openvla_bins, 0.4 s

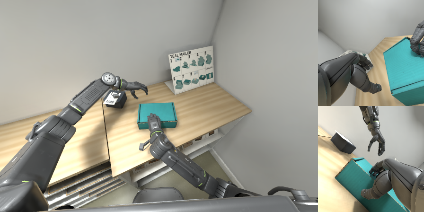R -46 100 606, -12 16 98, -19 -97 13, 49, tips 13 9 104, 17 70 105, 3 71 105, -11 70 102, -23 72 92. L -107 -65 653, 34 53 78, -89 46 7, 52, tips 12 -7 105, 18 -72 105, 3 -72 105, -11 -73 102, -23 -73 92. Base. Head -3 48. Camera 1444, 0 -67 -74

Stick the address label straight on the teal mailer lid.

128 128 128 128 128 128 149 128 128 128 128 128 128 129 128 128 128 128 128 128 128 128 98 139 113 140 116 88 164 128 128 128 128 128 128 128 128 128 128 128 128 128 128 128 128 128 128 128 128
